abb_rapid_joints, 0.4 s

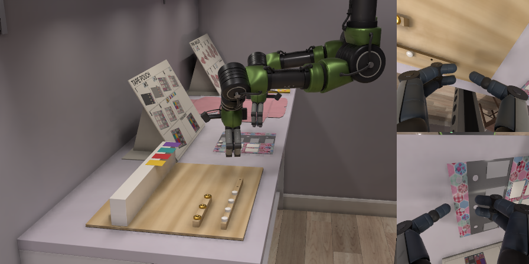R joints -17 2 80 -28 -85 -83, 456 -129 30, -5 21 -98, -22 95 21, 40, tips 0 -29 130, 12 28 130, -12 28 131. L joints 35 -8 99 41 -97 83, 383 344 88, 1 -2 -100, 43 -90 2, 20, tips 0 19 129, 12 -18 131, -12 -18 131. Torso joints 777. Base. Camera -81 1583 562, 40 -87 -29, -91 -41 -3
T_ROB_R: MoveAbsJ [-17.0,2.2,80.2,-27.8,-85.1,-82.9], vmax, fine, tool0;
T_ROB_R: g_MoveTo 40.1;
T_ROB_R: Set_thumb [0.0,-29.3,129.7];
T_ROB_R: Set_index [11.5,27.8,130.5];
T_ROB_R: Set_middle [-11.5,27.9,130.6];
T_ROB_L: MoveAbsJ [35.1,-7.8,98.9,40.6,-97.2,83.4], vmax, fine, tool0;
T_ROB_L: g_MoveTo 20.4;
T_ROB_L: Set_thumb [0.0,19.2,129.0];
T_ROB_L: Set_index [11.5,-18.2,130.9];
T_ROB_L: Set_middle [-11.5,-18.5,130.7];
Set_torso [776.7];
Set_base [0.0,0.0,0.0];

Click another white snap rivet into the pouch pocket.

T_ROB_R: MoveAbsJ [-17.0,2.3,80.2,-27.8,-85.2,-82.9], vmax, fine, tool0;
T_ROB_R: g_MoveTo 40.0;
T_ROB_R: Set_thumb [0.0,-29.7,130.0];
T_ROB_R: Set_index [11.5,28.1,130.3];
T_ROB_R: Set_middle [-11.5,28.3,130.6];
T_ROB_L: MoveAbsJ [53.9,-3.0,92.0,37.5,-104.2,70.9], vmax, fine, tool0;
T_ROB_L: g_MoveTo 20.5;
T_ROB_L: Set_thumb [0.0,19.4,128.8];
T_ROB_L: Set_index [11.5,-18.3,130.9];
T_ROB_L: Set_middle [-11.5,-18.1,129.9];
Set_base [0.1,0.0,0.0];
